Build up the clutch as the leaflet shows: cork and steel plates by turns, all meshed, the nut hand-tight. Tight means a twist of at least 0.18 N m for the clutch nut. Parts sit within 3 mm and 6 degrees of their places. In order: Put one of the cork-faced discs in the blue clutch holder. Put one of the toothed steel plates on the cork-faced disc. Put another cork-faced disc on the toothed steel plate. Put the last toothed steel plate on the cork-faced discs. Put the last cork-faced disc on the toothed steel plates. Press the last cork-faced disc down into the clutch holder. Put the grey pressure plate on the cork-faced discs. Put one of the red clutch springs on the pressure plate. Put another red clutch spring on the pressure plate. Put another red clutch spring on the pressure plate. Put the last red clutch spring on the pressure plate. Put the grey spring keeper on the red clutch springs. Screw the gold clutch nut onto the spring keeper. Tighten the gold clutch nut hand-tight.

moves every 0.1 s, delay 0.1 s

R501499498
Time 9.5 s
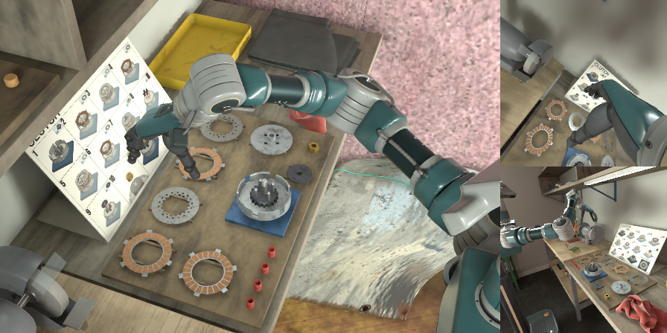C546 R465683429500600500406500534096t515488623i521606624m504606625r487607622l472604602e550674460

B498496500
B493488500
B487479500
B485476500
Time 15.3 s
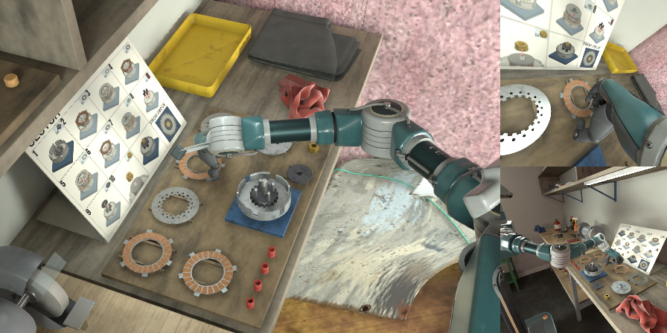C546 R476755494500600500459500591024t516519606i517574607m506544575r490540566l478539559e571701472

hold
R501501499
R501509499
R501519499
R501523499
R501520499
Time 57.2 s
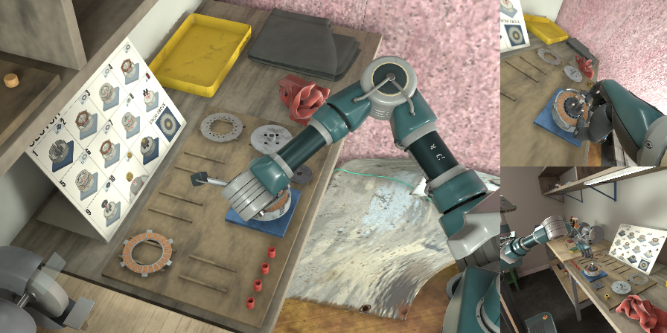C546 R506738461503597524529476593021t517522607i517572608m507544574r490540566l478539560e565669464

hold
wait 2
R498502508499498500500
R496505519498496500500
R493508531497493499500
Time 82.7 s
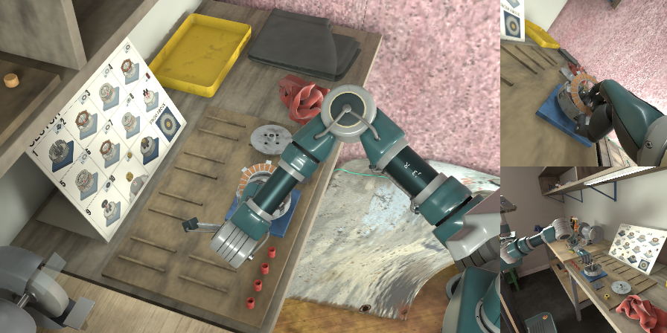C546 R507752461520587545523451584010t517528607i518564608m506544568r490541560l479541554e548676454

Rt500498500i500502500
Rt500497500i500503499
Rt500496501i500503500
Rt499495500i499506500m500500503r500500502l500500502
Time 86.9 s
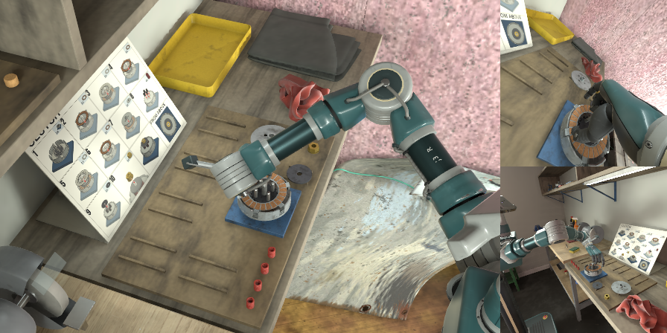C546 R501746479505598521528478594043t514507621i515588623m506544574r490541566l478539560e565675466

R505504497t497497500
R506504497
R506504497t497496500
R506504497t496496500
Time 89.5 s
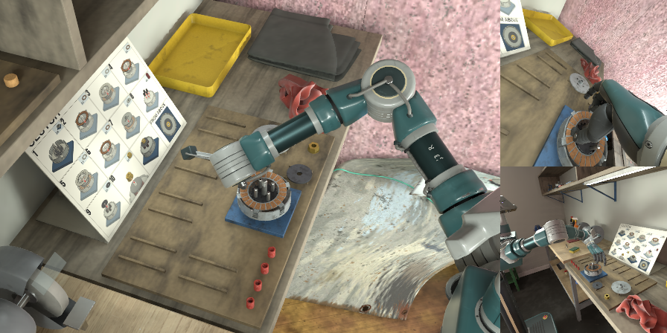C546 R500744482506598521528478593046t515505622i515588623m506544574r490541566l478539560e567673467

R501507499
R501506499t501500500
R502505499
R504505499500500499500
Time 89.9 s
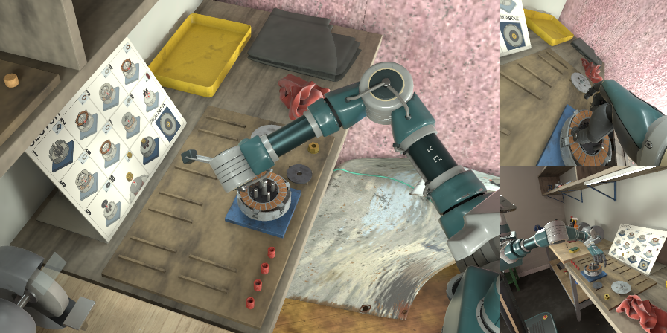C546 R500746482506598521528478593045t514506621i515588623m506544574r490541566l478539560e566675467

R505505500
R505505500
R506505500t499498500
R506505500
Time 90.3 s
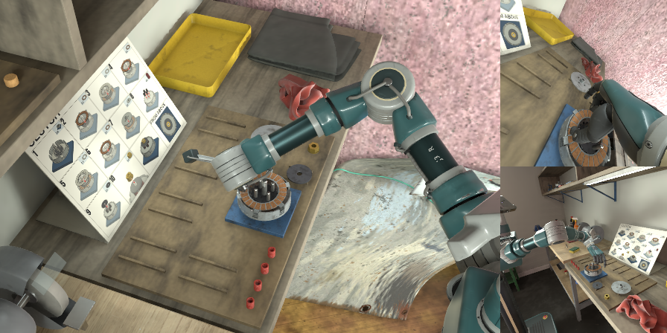C546 R501746482506598521528479594045t517506621i515588623m506544574r490541566l478539560e566675467

R507505500t498499500
R507504499t497501500
R506500499t494502500
R505495498500500499500t496502500
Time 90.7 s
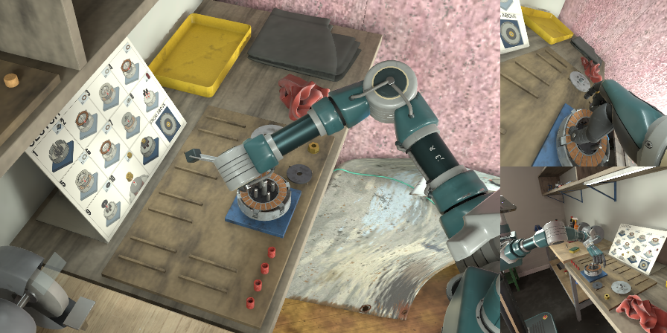C546 R502746482505598520528479594046t519505621i515588623m506544574r490541566l478539560e568675468

R506486494498500500500t497503499e507491500
R508478487497499501500t498501500
R511476480496499501500t499499501
R513481475495500501500t498498501
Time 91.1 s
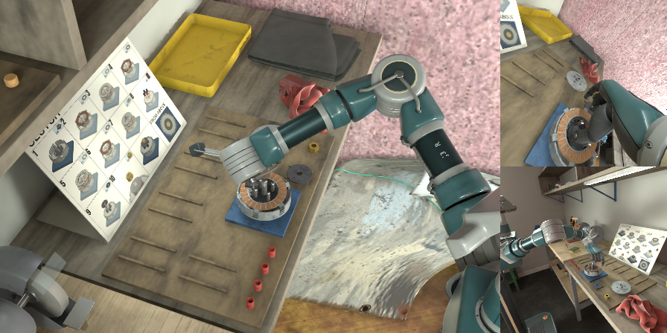C546 R505740479505598517528482594043t514507621i515588623m506544574r490541566l478539560e571672468

R512485477495501501500
R510489482496500501500
R506494490t501500500
R503498495
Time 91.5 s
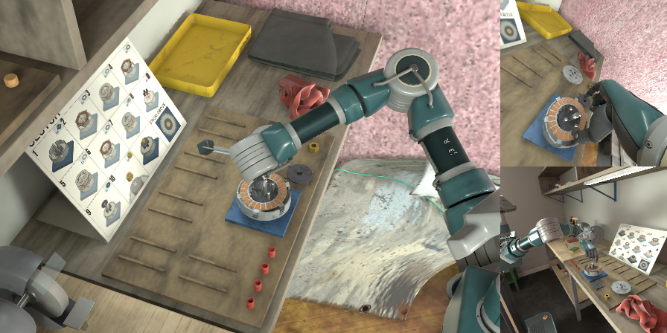C546 R509735471503599511528488595045t513505621i515588623m506544574r490541566l478539560e575669469

Rt502500500
hold
hold
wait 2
R494504506502500500500
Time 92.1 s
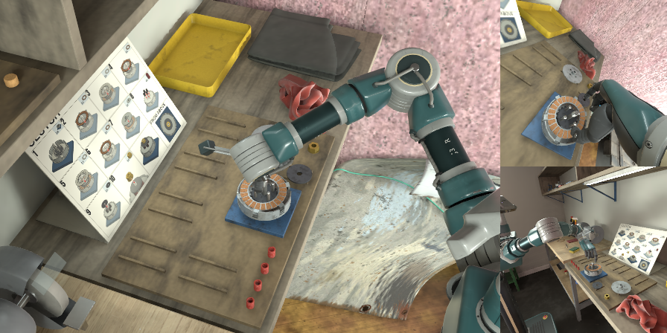C546 R510735471503599511528488595045t515505621i515588623m506544574r490541566l478539560e576669469

R488509515504500499500
R482514523506500498500
R480516525507500498500
R484517519506500499500
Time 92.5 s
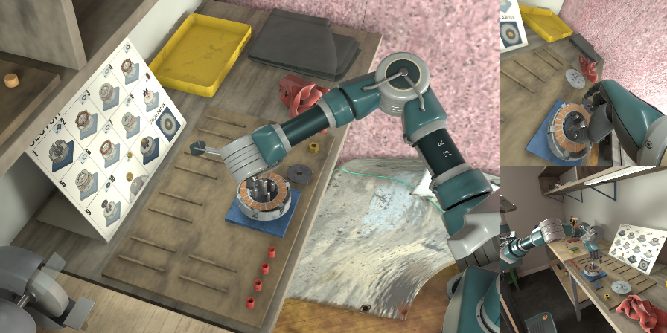C546 R503740479506598517528482594045t515505621i515588623m506544574r490541566l478539560e569672467

R491516510504500500500
R498513503503500500500
R500510500
R501507499
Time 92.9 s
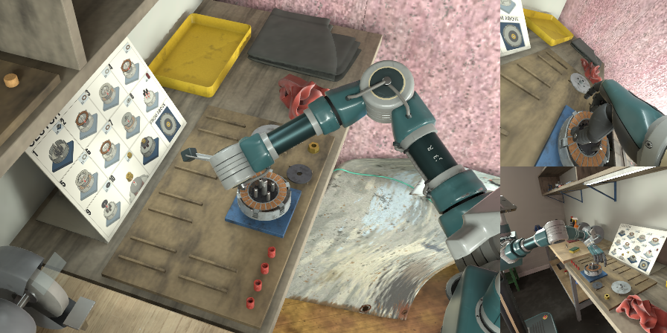C546 R501745482507597522528477593045t515505621i515588623m506544574r490541566l478539560e566674466

R501506499t501500500
R502506499t501499500
R503505500
R504505500
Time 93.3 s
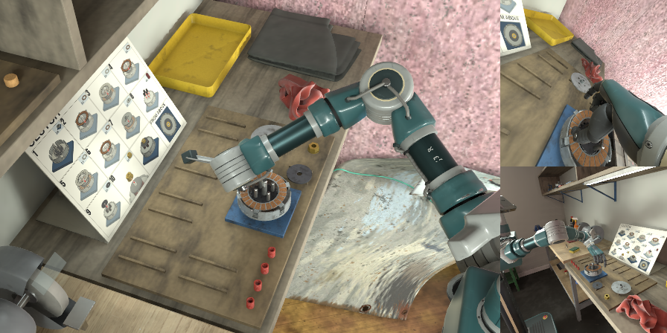C546 R500746482506598521528478593044t515507621i515588623m506544574r490541566l478539560e566675467

R505505500t499498501
R505505500
R505505500t498499500
R506506499t498500500
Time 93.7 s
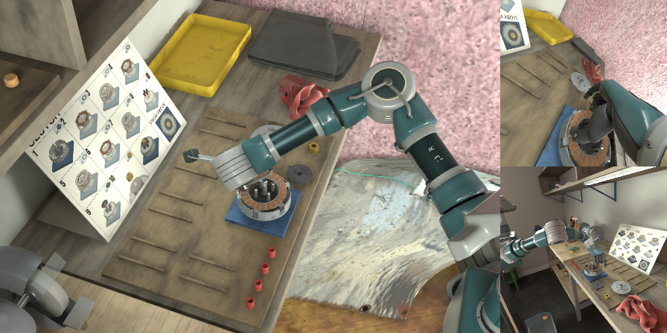C546 R501746482505598521528478594045t517506621i515588623m506544574r490541566l478539560e567675467

R506506499
R506504500t497501500
R506503500t494500500
R505499500500500499500t494500500
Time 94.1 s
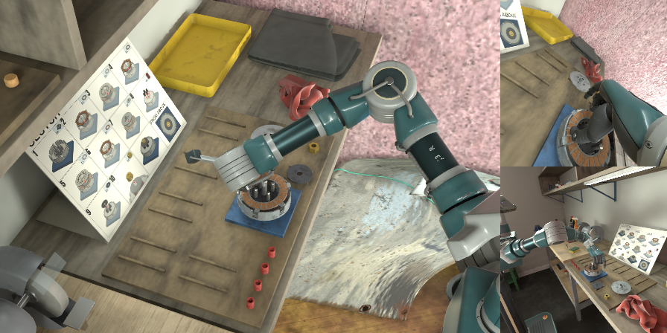C546 R502746482505598521528478594045t517506621i515588623m506544574r490541566l478539560e567675468

R505493498499500500500t494501500
R505485493498500500500t495502500
R507477486497499501500t500501500
R511477479496500501500t502499501e513488501
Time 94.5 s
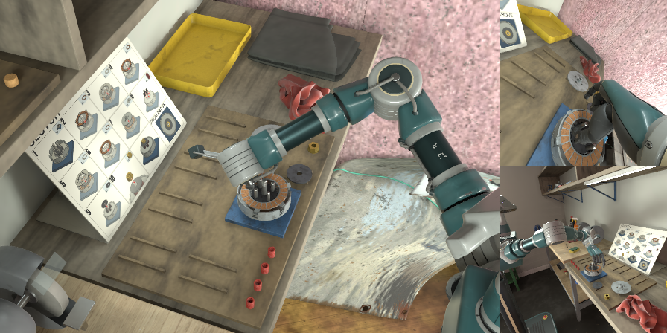C546 R504743481506598518528481594044t511507621i515588623m506544574r490541566l478539560e570674468

R513480476495500502500e514490502
R512485477495500501500e511492501
R510489482496500501500
R506495489
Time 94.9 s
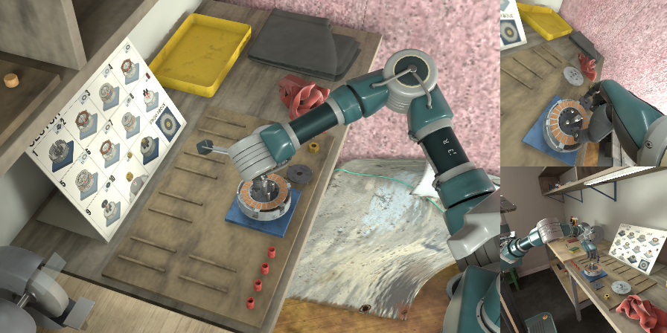C546 R509736473503599512528488595045t513506622i515588623m506544574r490541566l478539560e575670469

hold
hold
hold
R501499499
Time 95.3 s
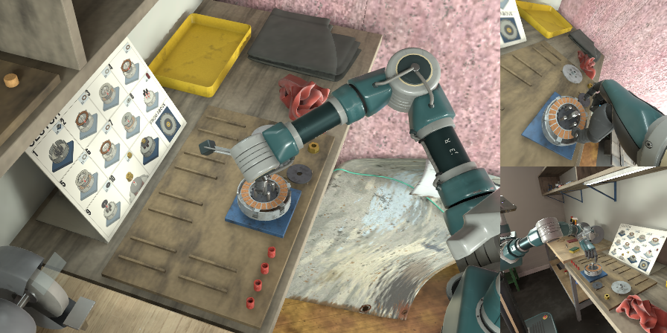C546 R510735471503599511528489595045t513506622i515588623m506544574r490541566l478539560e576669469

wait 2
R493504499493500502500
R484509500487500504500
R479513502483500506500
R479514502482500506500
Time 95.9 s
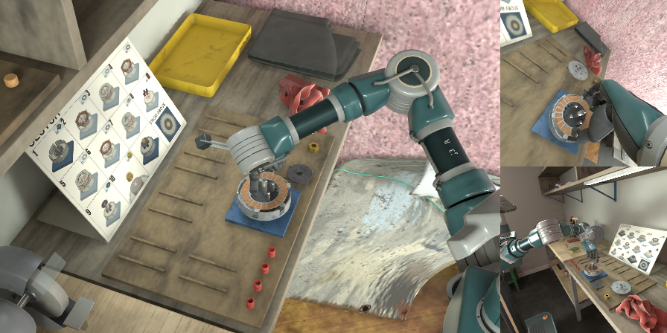C546 R505737471500600499528500596045t513506622i515588623m506544574r490541566l478539560e576671470

R485515501484500505500
R491516500488500504500
R496514499493500502500
R499510499
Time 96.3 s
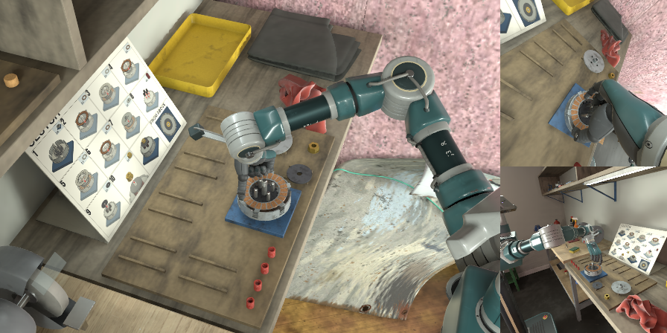C546 R499744471494598479528521594045t513506622i515588623m506544574r490541566l478539560e576676472

R500507499
R501506498
R502504498
R504503497
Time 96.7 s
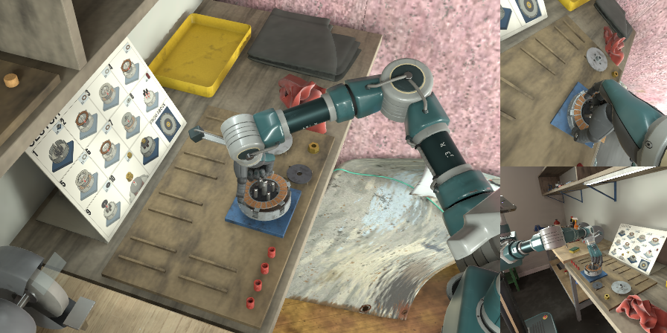C546 R499746471494597479528522593045t513506622i515588622m506544574r490541566l478539560e575677472

R504503497
R505503497i500501500
R505503497
R506503496
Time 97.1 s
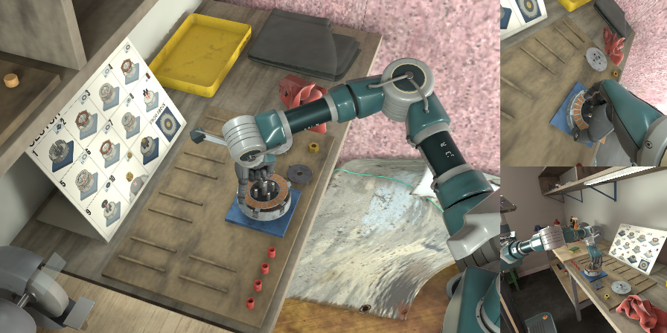C546 R500746470494598479528522594045t513506622i515588622m506544574r490541566l478539560e576677472

R505501497
R505501496
R505495496501500500500r500499501
R505488497503500500500
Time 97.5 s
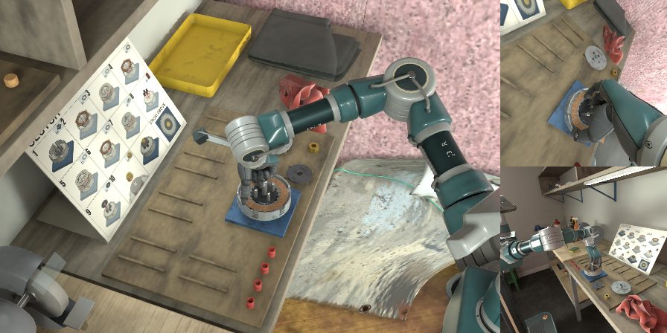C546 R501746470494597478528522594045t513506622i515589622m506544574r490541565l478539560e577678473

R509478499505501499500
R515473500506501498500e510487499
R519474501506500498500
R519481501505500499500
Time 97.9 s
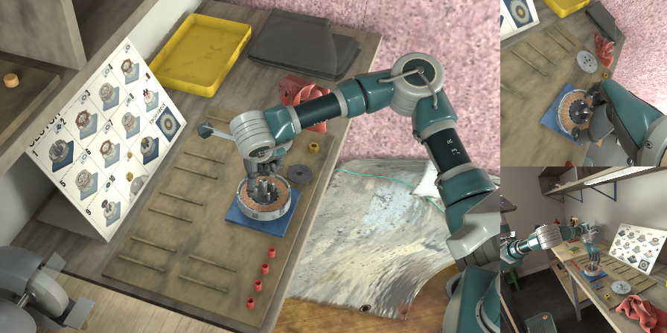C546 R506738470496599485528516595045t513506622i515589622m506544574r490540566l478539560e580674473

R512490500503500499500
hold
hold
hold
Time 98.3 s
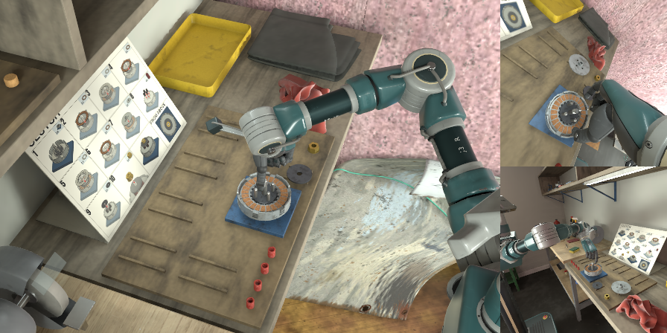C546 R510734471497599489528512595045t513506622i515589622m506544574r490540566l478539560e584672473

hold
hold
R501499499
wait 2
Rt500499500m500500501
Rt501495501i502505502m499501512
Rt502490502i505511503m498514535
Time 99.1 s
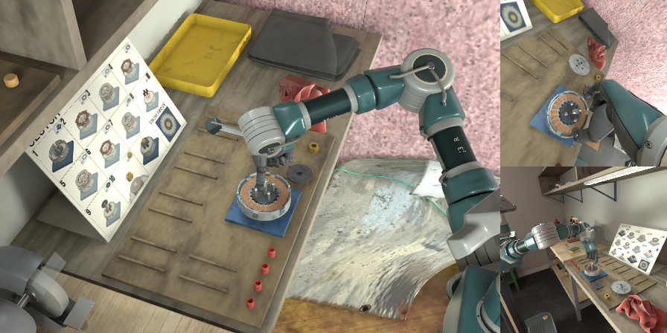C546 R510734471497599489528512595046t513505622i515589622m506543574r490540566l478539560e584672473

Rt503486502i506515502m499537547
Rt503487500i506509501m501558538
Rt500492499i504506499m502545517
Rm501527502
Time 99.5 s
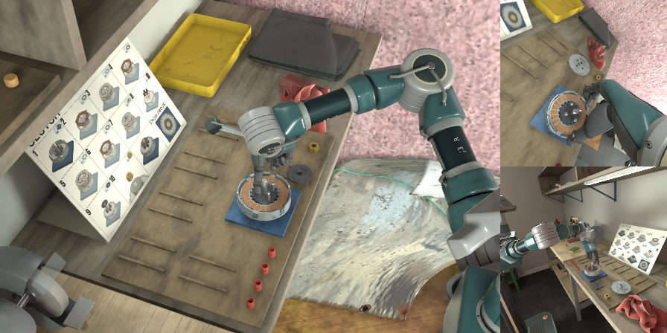C546 R510734471497599489528512595095t516489623i523604625m506594626r490540566l478539560e584672473

Rm500512499
Rm500507500
R501497502501499500500t500505502i500494501m500491501
R502494508501498500500t500511501i500488500m500487500
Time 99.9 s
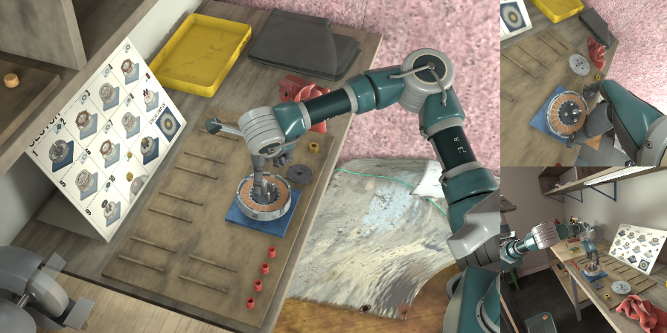C546 R510734471497599489528512595096t515488623i523605625m506606625r490540566l478539560e584672473

R503495519501497500500t500511501i501489500
R504503530502495500500t500512501m500490500
R504510540503494500500t500508500i500494499m500488500
R505514545503493500500i500489500m500488500
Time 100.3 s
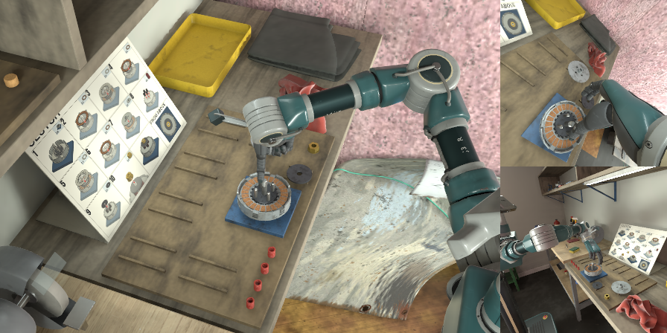C546 R511735483498600491522509597071t515503626i524591625m506587625r490540566l478539560e588675475

R505514547503492500500t500502498i500487500m500488500e515521509
R505514547504492500500t500507499i500487500m500495500e514524509
R505515547504492500500t500512500i500495500m500495500e512522507
R505515547504492500500t500512500i500495500m500497500e510517505
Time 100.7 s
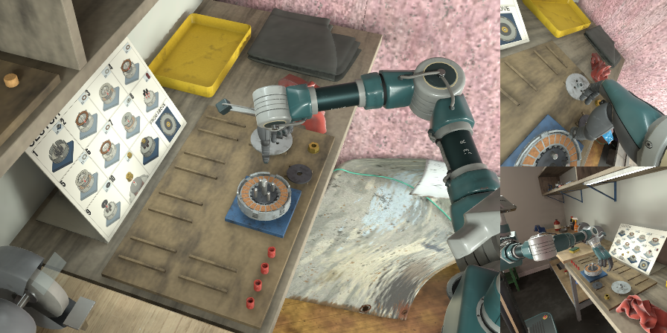C546 R512740500499600494513506599055t515508624i524577625m506577625r490540566l478539560e592681478

R505513545504492500500t500503500i500498500
R505512542504493500500t501514498i499490499m500491498r500501498l501501498
R505510536503494500500t500503500i500499500m500499500r500501500l501500500
R503508528502495500500i500499500m500499500
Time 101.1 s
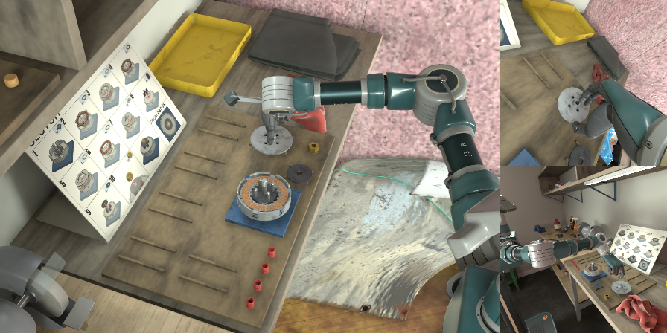C546 R514746519500600499503501600036t516520624i523571625m506571625r490540565l479539559e596687479

R502504517502497501500t499498501i501504501m500504501r500500501
R501502507i500502500
hold
hold
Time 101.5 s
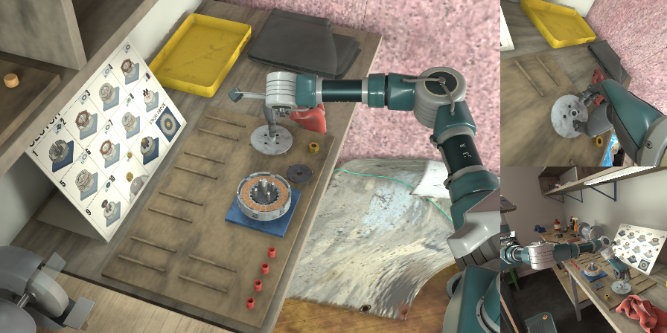C546 R515748525500600500499500600039t515520624i524573625m506574625r490540566l479539560e596688480

hold
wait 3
R501509499t500503500m500499500
R501520499499500499500t501511498i500496500m500495499r500500498l500501499
R501525499t500503500i500499500m500499500r500500499l500501500e496512501
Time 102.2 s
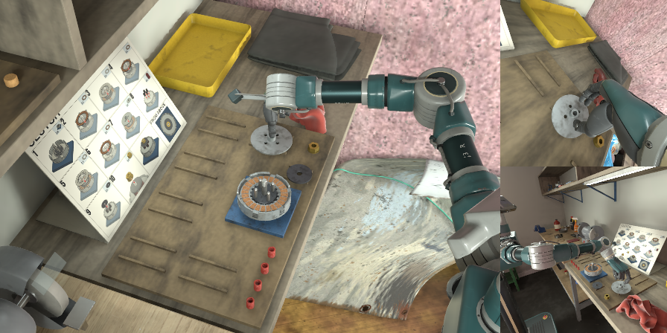C546 R515750525500600500499500600037t515521624i523574625m506573625r490540566l479539560e596689480

R500521499500500500500t501510498i500495500m500495499r500500498l500500498
R501512499t499495501i500500501m500501501r500500501l500500501
hold
R501499499i500502500l500500501
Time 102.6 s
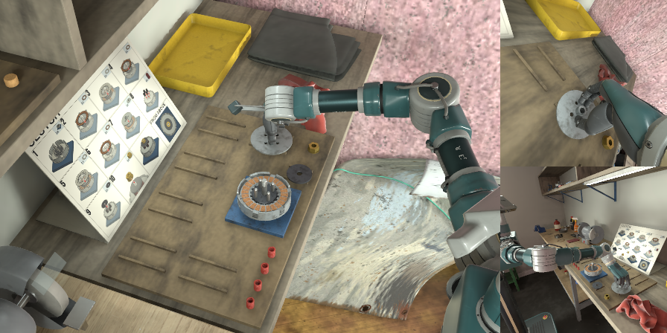C546 R514758526500600500499500600029t515527624i524571626m506570625r490540565l479539559e595692480

Rt500497500m500501500
hold
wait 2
Rt500505500i500495500m500495500
hold
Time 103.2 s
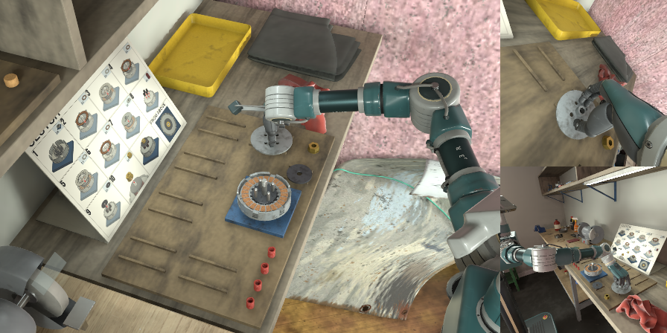C546 R514758526500600500499500600035t515522624i524572625m506572626r490540566l478539560e595692480

Ri500495500m500495500
Rt500504500i500495500m500494500
Rt500504500i500495500m500495500
Ri500495500m500494500
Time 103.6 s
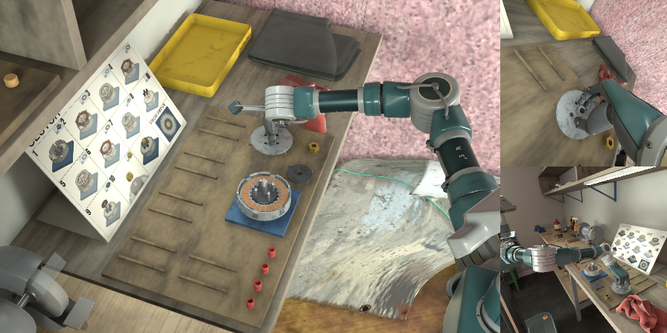C546 R514758526500600500499500600024t515527624i524566625m506566626r490540566l478539560e595692480

Rt500504500i500495500m500494500
Rt500504500i500495500m500499499
Rt500499500i500494500
Rt500503499i500498499m500497498
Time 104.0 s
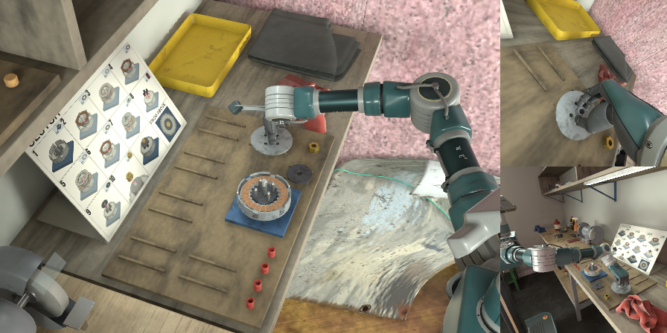C546 R514758526500600500499500600016t515530625i524561626m506561626r490540566l478539560e595692480

Rt501508497i499496498m500493498r500500498l501500499
Rt501513497i499496498r500500497l501500497
Rt501512497
Rr500500497l501500497
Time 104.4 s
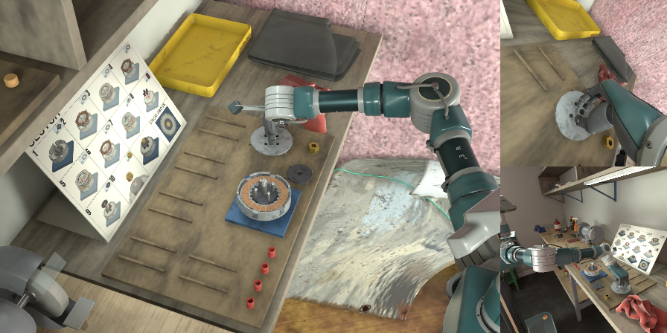C546 R514758526500600500499500600014t515530624i524559625m506560625r490540564l479539559e595692480

Rm500494498r500500497l501500498
Rl500500498
R501496499r500500497l500500498
R501491498l500500498
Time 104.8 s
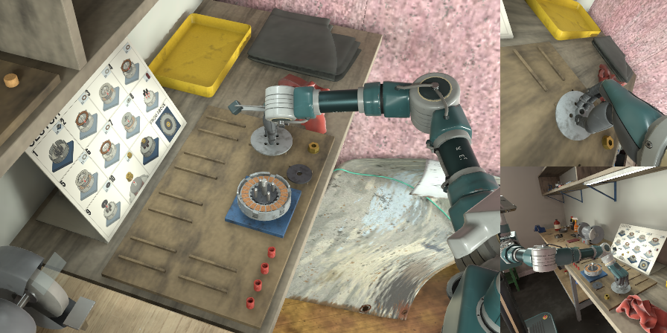C546 R514758526500600500499500600014t515530624i524559625m506560625r490540561l479539555e595692480

R501485498i499495498r500501497l500501498
R501479498t501512497m499493497l500501498
R501481499t501513496r500501498l500501498
R500489499t501514495i499494498m499492496r500501498
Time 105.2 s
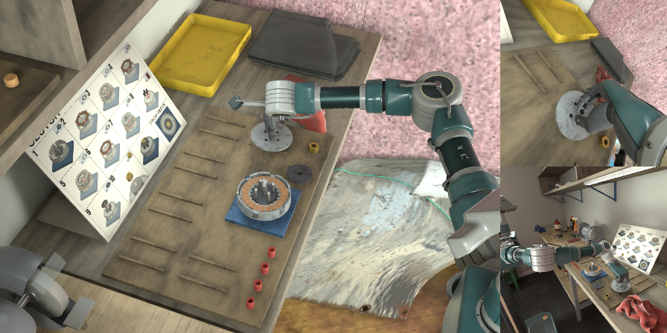C546 R515753526500600500499500600014t515531624i524559625m506560625r490541558l479540553e596691480

R500496499l500501499
Rt501514496r499501499
Rm500492497r499502499
R501497497
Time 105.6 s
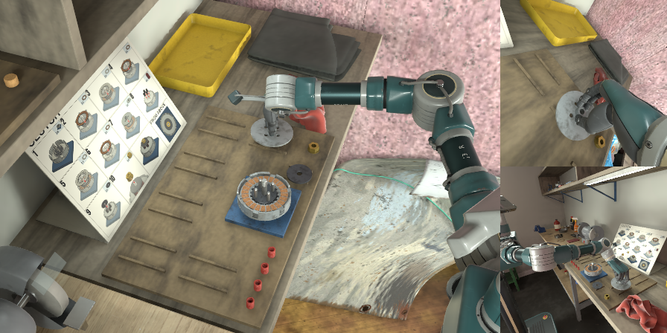C546 R515750526500600500499500600013t515531624i524559625m506559625r490542556l478541551e596691480

R500491493500502500500
R499484486500503500500
R497482472500505499500
R496483460500507498500
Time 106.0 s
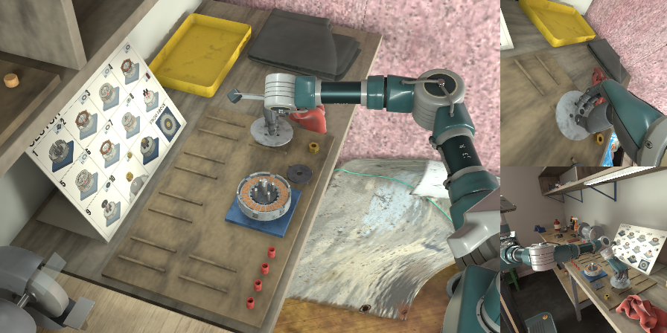C546 R514748524500600500501500600013t515531624i524559625m506560625r490543556l478541551e596690480

R495483452500509498500
R494483449500509498500
R494483447500509498500e483488495
R495482446500510498500e479485493
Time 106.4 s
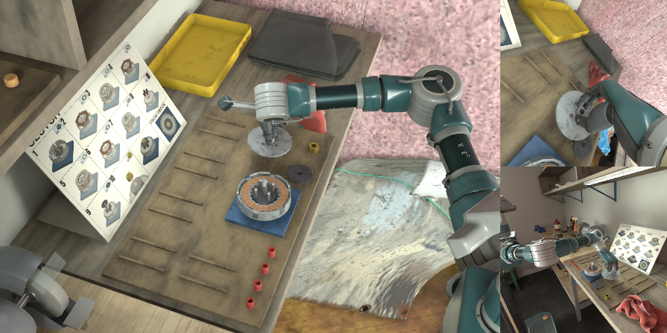C546 R512740504502600500513500599013t515531624i524559625m506560625r490543556l478541551e590685478

R495482447500510498500
R495483448499510497500
R495484450499509497500e474485489
R495487454499508498500e476480487
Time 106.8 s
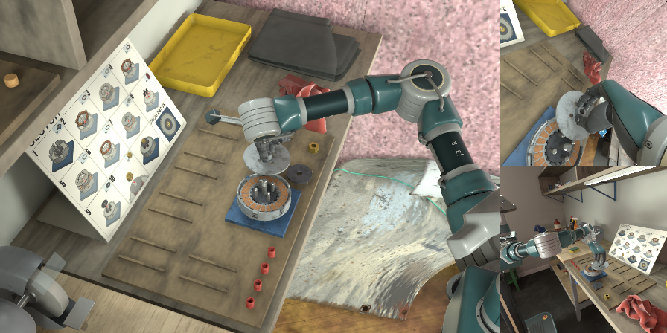C546 R510734483505600499527499596013t515531624i524559625m506560625r490543556l478541551e581679475

R497496466500506499500i499495499m500491496e482486490
R499506479500504499500
R500509490
R500504496499501500500
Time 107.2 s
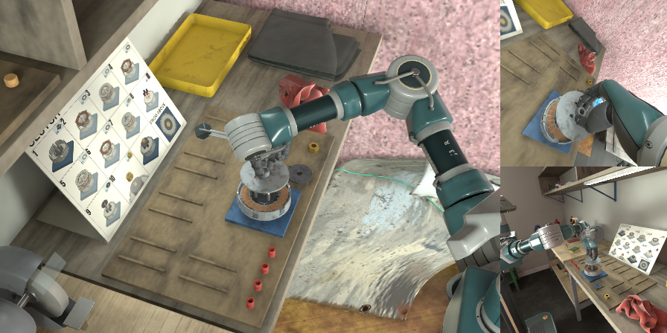C546 R509733472506600499533498594013t516531624i524559625m507560625r490543556l478541551e576676472

hold
hold
hold
hold
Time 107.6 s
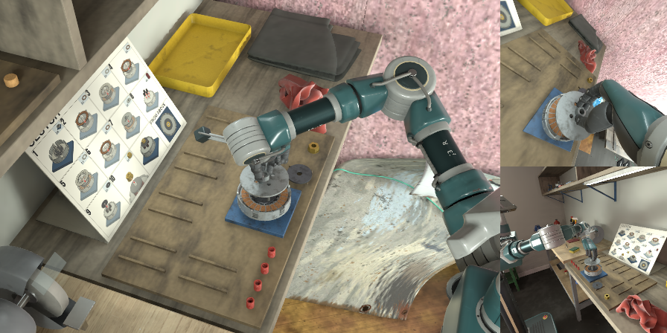C546 R509734471507600498534499594013t516531624i524559625m507560625r490543556l478541551e576676472

hold
R501502499502502500500
R502504499503504501500
R502506499503503501500
R501507499502502501500
R501509499t500513496i499495498m499490495
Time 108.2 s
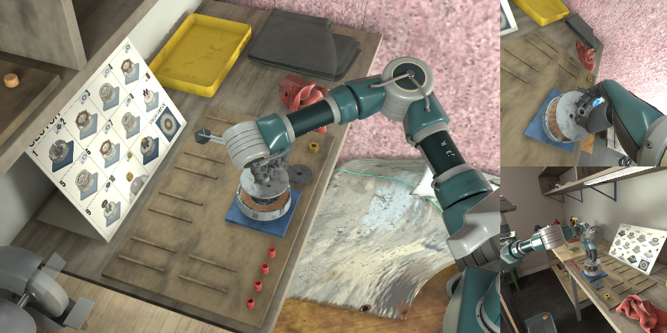C546 R509736471506600501537497593013t516531624i524559625m507560625r490543556l478541551e575677472

R501511498
R501511498
R501510499
R501506499
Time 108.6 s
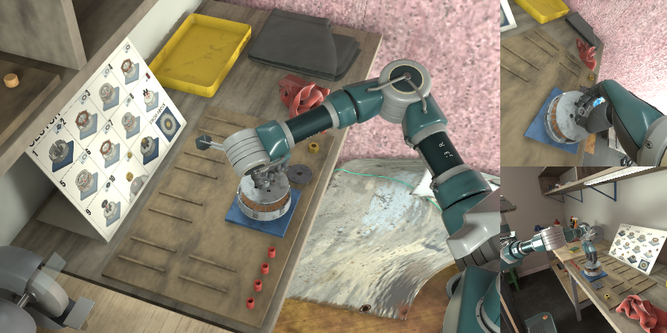C546 R509740472505600502538496592013t516531624i524559625m506559625r490543556l478541551e574679472

hold
hold
R500499498
hold
